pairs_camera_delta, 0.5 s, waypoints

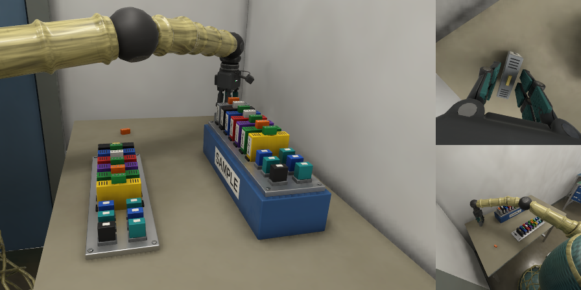R 33 -116 1309, -5 93 36, -47 30 -83, 42. Base. Camera 435, 5 -93 -37

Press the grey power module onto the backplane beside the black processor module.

position x=+0 y=+1 z=+1 rotation rx=+0.0 ry=+0.0 rz=-0.1 grip=-42 | base forward=+0 left=+0 turn_left=+0.0
